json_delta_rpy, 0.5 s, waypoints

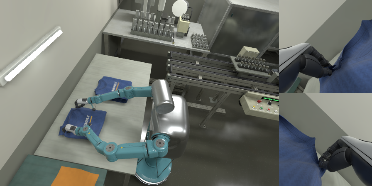R 818 -114 44, 52 9 -85, 83 15 53, 0, tips 15 38 125, 21 51 126, 3 47 124. L 793 133 47, 53 -2 -85, -85 4 -53, 0, tips 13 -37 126, 21 -51 126, 3 -53 127. Base. Camera 271 672 1219, 1 -69 -73, -98 -15 13

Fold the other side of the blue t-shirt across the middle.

{"right": {"position": {"x": -1.0, "y": -0.7, "z": -0.7}, "thumb": {"thumb_x": 4.2, "thumb_y": 30.0, "thumb_z": -14.3}, "index": {"index_x": -2.7, "index_y": -20.7, "index_z": -10.0}, "middle": {"middle_x": 2.0, "middle_y": -7.1, "middle_z": -4.1}}, "left": {"position": {"x": 0.1, "y": -0.1, "z": 0.0}, "thumb": {"thumb_x": 5.8, "thumb_y": -34.9, "thumb_z": -15.8}, "index": {"index_x": -2.9, "index_y": 20.3, "index_z": -9.5}, "middle": {"middle_x": 1.6, "middle_y": 13.0, "middle_z": -6.7}}, "base": {"forward": -0.1, "left": 0.0, "turn_left": 0.0}}
